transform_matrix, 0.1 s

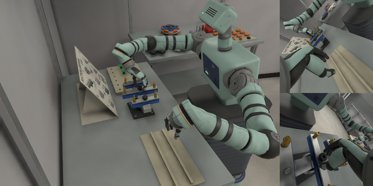R 510 9 130, 0 1 -100, -66 75 1, 34, tips 12 16 104, 18 62 105, 3 63 105. L 442 357 139, 1 0 -100, -13 99 0, 36, tips 13 -15 104, 18 -64 105, 3 -63 105. Base. Camera 656 911 750, -13 -80 -58, -98 18 -3
right matrix: -0.749 -0.663 -0.001 0.510 -0.663 0.749 0.008 0.009 -0.005 0.007 -1.000 0.130; gripper: 0.034; thumb: 0.012 0.016 0.104; index: 0.018 0.062 0.105; middle: 0.003 0.063 0.105
left matrix: -0.992 -0.130 0.005 0.442 -0.130 0.992 0.000 0.357 -0.005 -0.001 -1.000 0.139; gripper: 0.036; thumb: 0.013 -0.015 0.104; index: 0.018 -0.064 0.105; middle: 0.003 -0.063 0.105
base: 0.000 0.000 0.000

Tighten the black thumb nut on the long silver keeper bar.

right matrix: -0.748 -0.664 -0.002 0.510 -0.664 0.748 0.003 0.008 -0.001 0.004 -1.000 0.130; gripper: 0.033; thumb: 0.012 0.017 0.104; index: 0.018 0.063 0.105
left matrix: -0.992 -0.129 0.005 0.442 -0.129 0.992 0.000 0.357 -0.005 0.000 -1.000 0.139
